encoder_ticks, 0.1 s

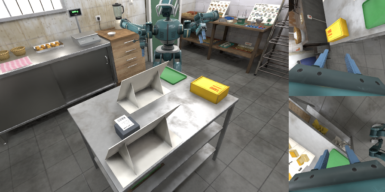R joints 127 49 -121 106 -78 72 -42, 490 -231 980, 25 2 -97, -97 -7 -25, 52. L joints 138 47 -119 94 -96 70 -31, 588 298 1148, 69 17 -71, -69 -17 -71, 54. Torso joints 318. Base. Camera 2022 13 1634, -79 -14 -60, -12 99 -6
3491,2601,671,3256,1155,2868,1568,52,3615,2581,693,3119,952,2849,1695,54,318,0,0,2048

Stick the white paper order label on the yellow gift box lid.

3491,2601,671,3256,1155,2868,1568,52,3615,2582,693,3119,952,2849,1695,54,318,4,-8,2051
